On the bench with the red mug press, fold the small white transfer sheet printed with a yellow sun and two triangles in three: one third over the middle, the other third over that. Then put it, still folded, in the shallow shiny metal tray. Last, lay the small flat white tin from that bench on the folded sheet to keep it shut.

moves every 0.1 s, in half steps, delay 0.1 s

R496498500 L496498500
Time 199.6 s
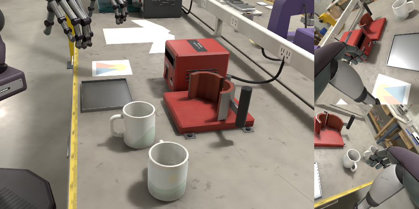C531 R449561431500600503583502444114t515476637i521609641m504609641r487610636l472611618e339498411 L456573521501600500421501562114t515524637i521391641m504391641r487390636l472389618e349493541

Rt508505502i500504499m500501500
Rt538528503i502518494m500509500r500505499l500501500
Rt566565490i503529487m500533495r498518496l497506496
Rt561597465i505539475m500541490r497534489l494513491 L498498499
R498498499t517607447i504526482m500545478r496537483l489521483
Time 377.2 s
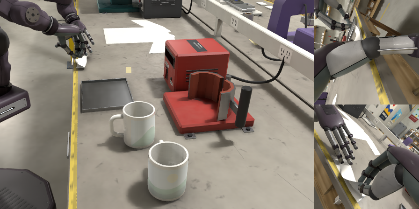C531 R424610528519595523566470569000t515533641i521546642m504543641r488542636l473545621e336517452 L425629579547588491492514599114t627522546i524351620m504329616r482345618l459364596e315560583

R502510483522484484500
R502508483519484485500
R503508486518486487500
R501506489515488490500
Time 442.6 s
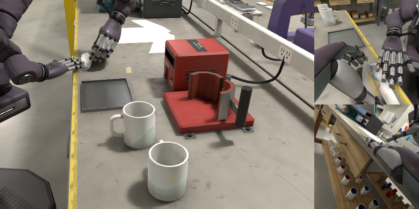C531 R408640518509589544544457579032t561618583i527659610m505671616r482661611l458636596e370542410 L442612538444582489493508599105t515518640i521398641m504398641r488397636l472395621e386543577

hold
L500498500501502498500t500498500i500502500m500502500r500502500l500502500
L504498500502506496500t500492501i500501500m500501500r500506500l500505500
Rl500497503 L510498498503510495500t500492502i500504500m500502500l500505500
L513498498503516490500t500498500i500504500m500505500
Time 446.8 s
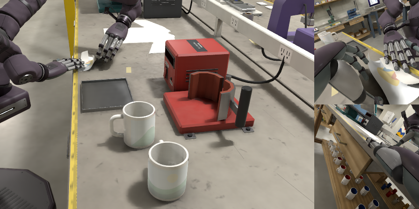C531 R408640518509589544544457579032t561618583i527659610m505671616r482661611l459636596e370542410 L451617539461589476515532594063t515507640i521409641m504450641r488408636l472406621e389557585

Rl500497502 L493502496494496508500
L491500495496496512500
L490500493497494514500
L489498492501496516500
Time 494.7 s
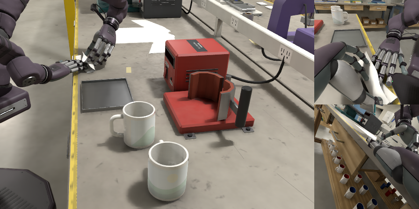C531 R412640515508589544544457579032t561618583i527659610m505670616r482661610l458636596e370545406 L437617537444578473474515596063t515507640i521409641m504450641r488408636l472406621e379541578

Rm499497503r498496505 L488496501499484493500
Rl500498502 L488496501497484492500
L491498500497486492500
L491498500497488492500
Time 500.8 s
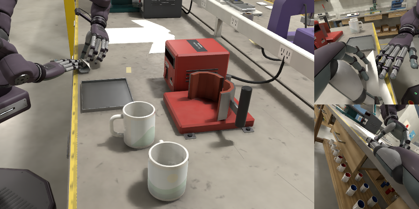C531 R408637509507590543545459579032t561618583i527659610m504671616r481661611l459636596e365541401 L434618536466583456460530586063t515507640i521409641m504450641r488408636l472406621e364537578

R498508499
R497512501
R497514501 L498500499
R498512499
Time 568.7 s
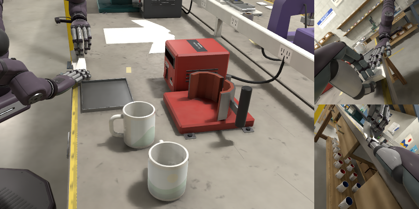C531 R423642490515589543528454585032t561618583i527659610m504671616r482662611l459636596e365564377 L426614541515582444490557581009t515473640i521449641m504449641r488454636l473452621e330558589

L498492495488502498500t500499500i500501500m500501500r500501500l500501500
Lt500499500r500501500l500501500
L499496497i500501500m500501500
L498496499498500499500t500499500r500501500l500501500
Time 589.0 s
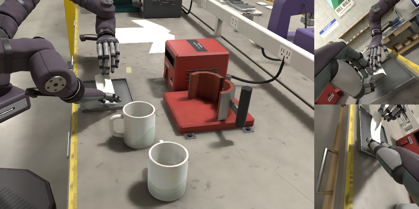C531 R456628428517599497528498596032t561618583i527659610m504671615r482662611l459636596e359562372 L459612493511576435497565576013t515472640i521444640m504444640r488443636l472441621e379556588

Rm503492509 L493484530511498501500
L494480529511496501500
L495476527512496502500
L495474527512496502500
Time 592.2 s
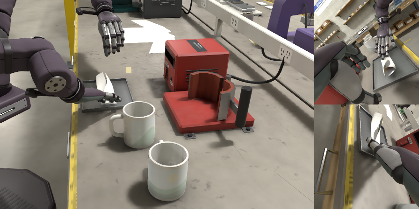C531 R456628428517598497528498596032t561618583i527659610m504671616r482662611l459636596e359562371 L462599511515590459476544587081t515506640i521410641m504411641r487409637l472405622e366532572

L561474564512462511500l500497499
L566476559512462511500m500497500
L567480553511460510500
L570484548511460510500
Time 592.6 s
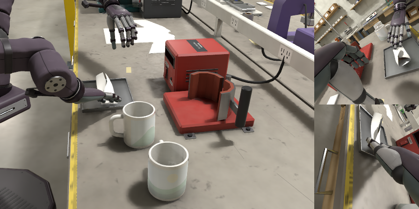C531 R456628428517598497528498596032t561618583i527659610m504671616r482662611l459636596e359562371 L472596520517593467458537583093t515512639i521404641m504404640r487403636l472401621e368526565

L571488542510460512500
L574492535510460512500
L575496530507460513500
L575498528505458512500
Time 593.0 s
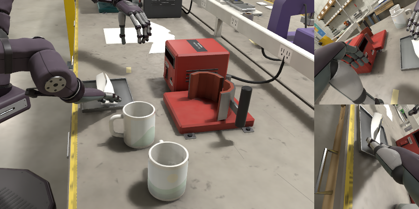C531 R456628428517598497528498596032t561618583i527659610m504671616r482662611l459636596e359562371 L482595527517595474441531575093t515512639i521404641m504404641r487403636l472401621e373522558

L576498527505458512500
L576498524503458511500
Rm502490511 L576500524503458511500
L576502524502458510500
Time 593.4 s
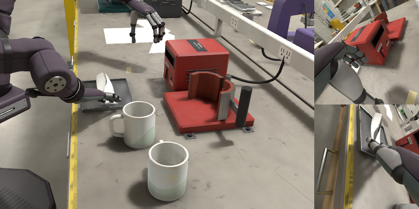C531 R456628428517598497528498596032t561618583i527659610m504671616r482662611l459636596e359562371 L495595531514597481423523559093t515512639i521404641m504404641r487403636l472401621e382521551

L575506521502458510500
R496506498 L577506518500458509500
Rm502490510 L578506516500458509500
L580506515500458509500
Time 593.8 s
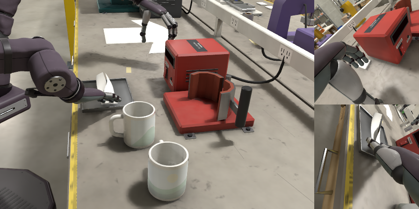C531 R456628428517598497528498596032t561618583i527660610m504671617r482662611l459636596e359562371 L506596535512598484410518541093t515512639i521404641m504404641r487403636l472401621e390525552

L583508514500458509500
L585512511498458508500e568542504
L586516504498458508500e571550508
L587520498496458507500e574558509
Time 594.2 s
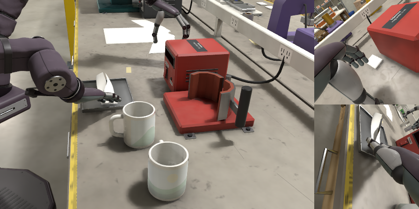C531 R456628428517598497528498596032t561618583i527660610m504670617r482662611l459636596e359562371 L519597538510598485403513520093t515512639i521404641m504404641r487403636l472401621e399530552

L590528488496458507500e581566504
Rm502491509 L592536480497458505500e588576501
L592544471497462505500e592586496
L589552468498464504500e591592491
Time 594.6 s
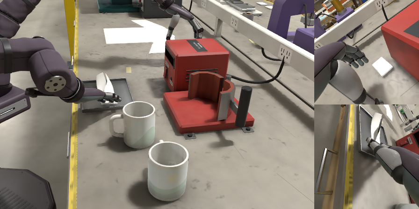C531 R456628428517598497528498596032t561618583i527660610m504671616r482662611l459636596e359562371 L532601536509598485400508498093t515512639i521404641m504404641r487403636l472401621e412541553

L575556465499472502500e580588490
L558556463500480500500
L540548467500488500500e548562491
L526536473500492500500
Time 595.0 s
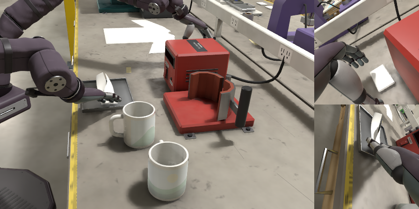C531 R456628428517598497528498596032t561618583i527660610m504671616r482662611l459636596e358562371 L544609531509598485402506484093t515512639i521404641m504404641r487403636l472401621e423553551

L514524482
hold
hold
hold
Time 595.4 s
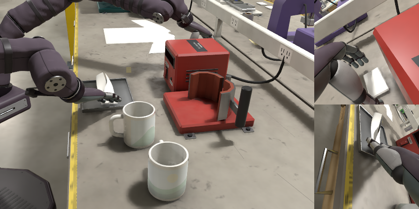C531 R456628428517598497528498596032t561618583i527660610m504671616r482662611l459636596e359562371 L547613528509599485402506481093t515512639i521404641m504404641r487403636l472401621e425556551

hold
Le503508504
L498498499
Le504516509
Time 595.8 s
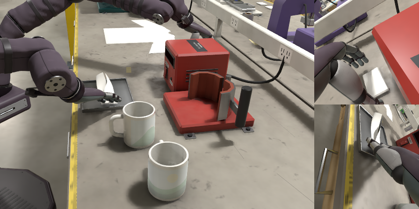C531 R456628428517598497528498596032t561618583i527660610m504671616r482662611l459636596e359562371 L547614528509599485402506481093t515512639i521404641m504404641r487403636l472401621e425556551

L499500497
L499502497e504520509
Rm502491509 L500506496
L500508496e506522510
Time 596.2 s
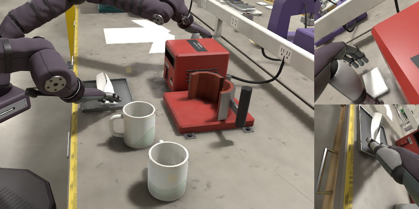C531 R456628428517598497528498596032t561618583i527660610m504671616r482662611l459636596e359562371 L547614528509599485402506481093t515512639i521404641m504404641r487403636l472401621e426559552

L500510496
L499510497e505524512
L499512497
L496512498e505526512
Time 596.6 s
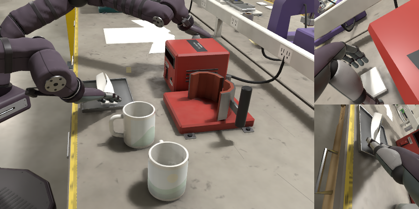C531 R456628428517598497528498596032t561618583i527660610m504671616r482662611l459636596e359562371 L547616528509599485402506481093t515512639i521404641m504404641r487403636l472401621e426562554

L496512498
L497512496e505524512
L498512499
L498512499
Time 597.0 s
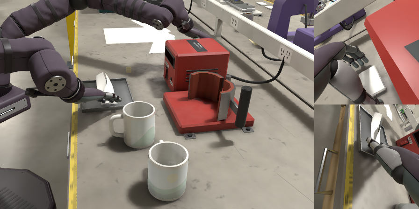C531 R456628428517598497528498596032t561618583i527660610m504671616r482662611l459636596e359562371 L547618527509599486402506481093t515512639i521404641m504404641r487403636l472401621e427564555

L498512499
L496512498
L496510498
L496510498
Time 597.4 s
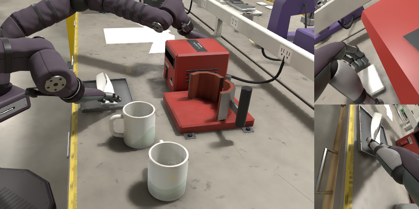C531 R456628428517598497528498596032t561618583i527660610m504671616r482662611l459636596e359562371 L547620527509599485402506481093t515512639i521404641m504404641r487403636l472401621e427566556

hold
L498498499
hold
Lt499501501
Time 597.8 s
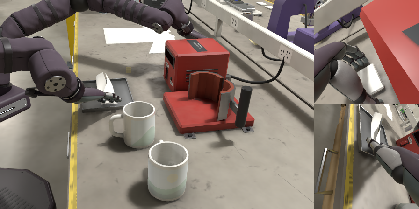C531 R456628428517598497528498596032t561618583i527660610m504671616r482662611l459636596e359562371 L547621527509599485402506481093t516512639i521404641m504404641r487403636l472401621e427566556

hold
hold
Rm502492509
Lt500497500i500504500m500505500r500505500l500505500
hold
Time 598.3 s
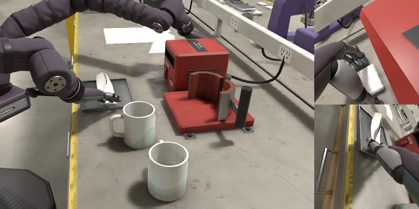C531 R456628428517598497528498596032t561618583i527660610m504671616r482662611l459636596e359562371 L547621527509599485402506481093t515512640i521405641m504405641r487404636l472402621e427566556

R496504498 Li500504500m500505500r500505500l500505500
Rm502491509 Lt500496500i500504500m500505500r500505500l500505500
R496506498 Lt500496500i500504500m500505500r500505500l500505500
L500500500500500500500t500496500i500504500m500505500r500505500l500505500
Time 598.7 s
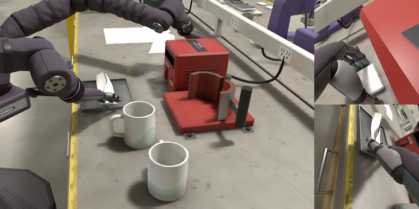C531 R456628428517598497528498596032t561618583i527660610m504671616r482662611l459636596e359562371 L547621527509599485402506481084t515510640i521411641m504412641r488411636l472410621e427566556

L500498500t500495500i500505500m500505500r500505500l500505500
Lt500495500i500505500m500505500r500505500l500505500
Lt500495500i500505500m500505500r500505500l500505500
Lt500495500i500505500m500505500r500505500l500505500
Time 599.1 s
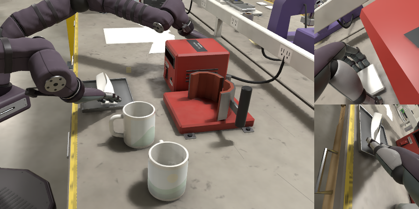C531 R456628428517598497528498596032t561618583i527660610m504671616r482662611l459636596e359562371 L548621527508599485402506481073t516505640i521416641m504418641r488418636l472416621e428566556

Lt499495500i500505500m500505500r500505500l500505500
Lt499495500i500505500m500505500r500505500l500505500
Lt499499500i500501500m500501500r500505500
Lt500494500i500502499m500501499r500501500
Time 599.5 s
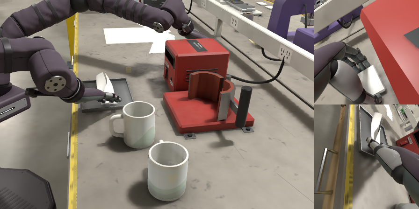C531 R456628428517598497528498596032t561618583i527660610m504671616r482662611l459636596e359562371 L548621527508599485402506481067t516502640i521420641m504421641r487422636l472422621e428566556

Lt500489500i500505499m500502499r500501500
Lt500485500i500507499m500504499r500502499
R496506498 Lt499487500i500508499
hold
Lr500502500
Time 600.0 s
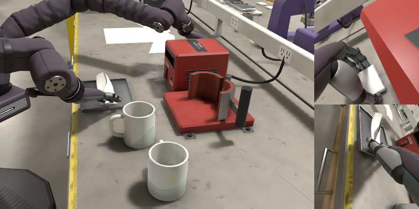C531 R456628428517598497528498596032t561618583i527660610m504671616r482662611l459636596e359562371 L548621527508599485402505481065t516500640i521420641m504420640r487421636l472422621e428566555

hold
L497490501
L496480500
L494464503
L491450504
L483436511501504498500
L473428517501508498500
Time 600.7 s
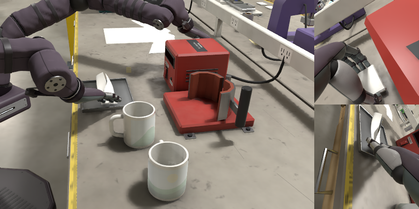C531 R456628428517598497528498596032t561618583i527660610m504671616r482662611l459636596e359562371 L547616528509599485402506481065t516500640i521420641m504420641r487421636l472422621e426563556

L457428525501514498500
L447432528500520500500
L432444530500526500500
L423456527500528500500
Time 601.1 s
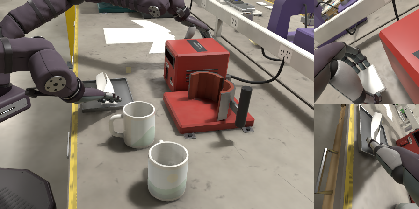C531 R456628428517598497528498596032t561618583i527660610m504671616r482662611l459636596e359562371 L542607531509599485401507487065t516500640i521420641m504420641r487421636l472422621e422559559

L417466524500530500500
L415474521499532502500t498488500r501503499
L415478516499534502500
L413480511499536502500
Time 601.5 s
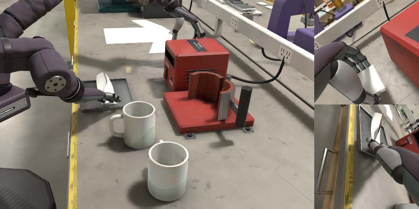C531 R456628428517598497528498596032t561618583i527660610m504671616r482662611l459636596e359562371 L529601535506599484400507504065t516500640i521420641m504420641r488421636l472422621e409552569

L411484501500536500500
L411488494500536500500
L414492487500536500500
L419494482499536502500
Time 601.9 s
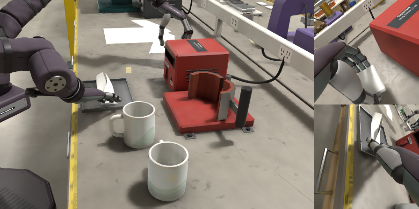C531 R456628428517599497528498596032t561618583i527660610m504671616r482662611l459636596e359562371 L516599536503599483403507522065t515501640i521420641m504420641r488421636l472422621e399550575

L423496480499536502500
L427494475499536502500
Rm501492508 L430496474499536502500
L433496474499538502500
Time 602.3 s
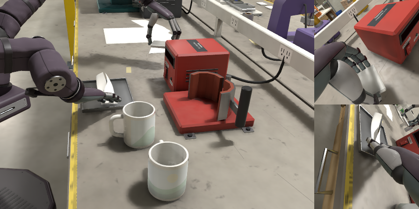C531 R456628428517598497528498596032t561618583i527660610m504671616r482662611l459636596e359562371 L505599533500599483409507540065t515501640i521420641m504420641r488421636l472422621e392552580

L435496473499538502500
L435494473499536502500e485534528
L435494468500536500500
L436494467500536500500
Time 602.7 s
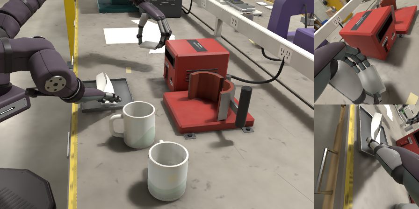C531 R456628428517599497528498596032t561618583i527660610m504671616r482662611l459636596e359562371 L495598529496599483418506557065t515501640i521420641m504420641r488421636l472422621e389556585

Rm502492509 L437496465500536500500
L438498463499536502500
L439500461499536502500t500488499r500502500
L442498456499536502500
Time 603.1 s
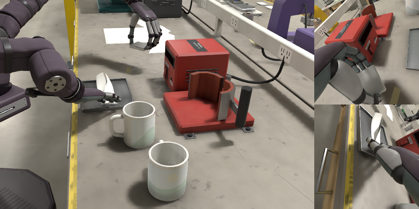C531 R456628428517598497528498596032t561618583i527660610m504671616r482662611l459636596e359562371 L486598524493599485430506571065t515501640i521420641m504420641r488421636l472422621e388560587

L446500449500536500500e512526507
L449498437500536500500
Rm502492508 L453500426500534500500
L457500419500534500500
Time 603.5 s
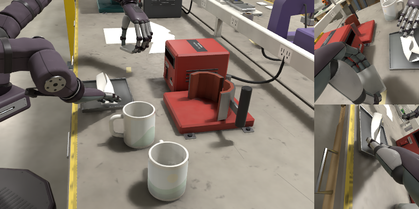C531 R456628428517598497528498596032t561618583i527660610m504671616r482662611l459636596e359562371 L478598516490599486445506583065t516500640i521420641m504420641r488421636l472422621e390563588

L461502414500532500500e540510485
L466502414500530500500
L469502414499528502500
L471500413499526502500
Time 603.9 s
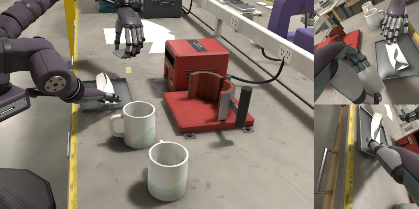C531 R456628428517598497528498596032t561618583i527660610m504671616r482662611l459636596e359562371 L473599504488599488460506591065t516500640i521420641m504420641r488421636l472422621e396564585

L471502413500526500500e548504473
L470506412500524500500
L469512416498524499500
L470518419498522499500
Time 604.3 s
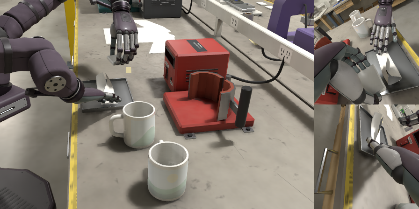C531 R456628428517598497528498596032t561618583i527660610m504671616r482662611l459636596e359562371 L469600490486599490472506596065t516500640i521420641m504420641r488421636l472422621e403564581

L475522428498518499500
L478524434500516500500
L484522449e529508479
L488516462500508500500
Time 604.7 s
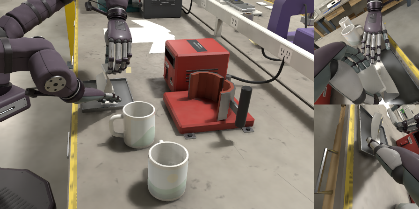C531 R456628428517598497528498596032t561618583i527660610m504671616r482662611l459636596e359562371 L465603479485598491482506598065t516500640i521420641m504420641r488421636l472422621e408564577

L492508476
hold
hold
hold
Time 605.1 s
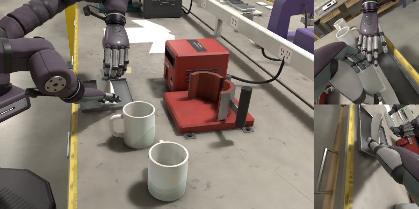C531 R456628428517598497528498596032t561618583i527660610m504671616r482662611l459636596e359562371 L464605476485598491485506599065t516500640i521420641m504420641r488421636l472422621e410565576

hold
L497502501
L497504501
Rm502492509 L497506501
L497508501
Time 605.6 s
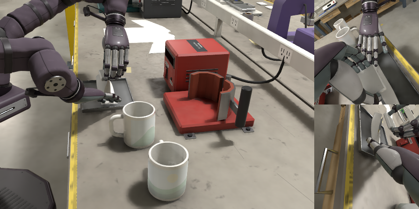C531 R456628428517598497528498596032t561618583i527660610m504671616r482662611l459636596e359562371 L464605476485598491485506599065t516500640i521420641m504420641r488421636l472422621e410565576

L497512501
Rm502491509 L496516500
L494518499
L494518499
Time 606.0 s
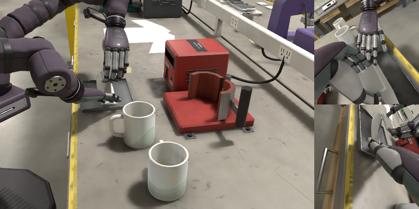C531 R456628428517598497528498596032t561618583i527660610m504671616r482662611l459636596e359562371 L464607476485598491485506599065t516500640i521420641m504420641r488421636l472422621e410566576

L494518499
L494516499t500485499i500511499m500507499l500503500
L494516499
L492514498
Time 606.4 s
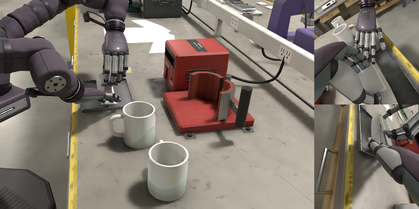C531 R456628428517598497528498596032t561618583i527660610m504670616r482662611l459636596e359562371 L464610476485598491485506599065t516500640i521420641m504420641r488421636l472423621e410566577

L489514499
Rm502492508 L489514499
L489514499
L492516498
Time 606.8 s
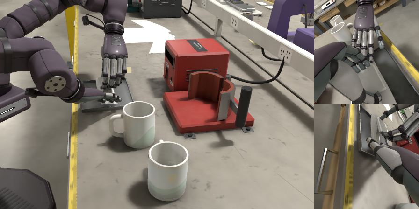C531 R456628428517598497528498596032t561618583i527660610m504671616r482662611l459636596e359562371 L462613476485598491485506599065t516499640i521420641m504420641r488421636l473425621e409567577

L492514498
L495514497
L495510497
L496508500
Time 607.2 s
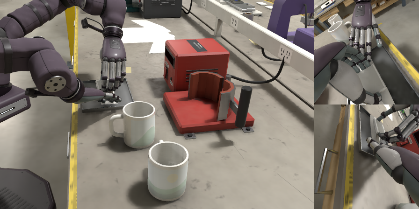C531 R456628428517598497528498596032t561618583i527660610m504671616r482662611l459636596e359562371 L462615475485598491485506599065t517499640i521420641m504420641r488421636l473425621e409567578

L496504500
hold
hold
hold
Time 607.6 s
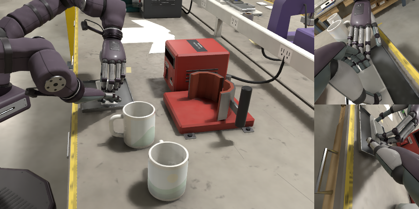C531 R456628428517598497528498596032t561618583i527660610m504671616r482662611l459636596e359562371 L461617475485598491485506599065t517499640i521420641m504420641r488421636l473425621e409568578

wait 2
L497500501
L497502501
L497504501
L497506501
Rm502492509 L497508501
L497508501
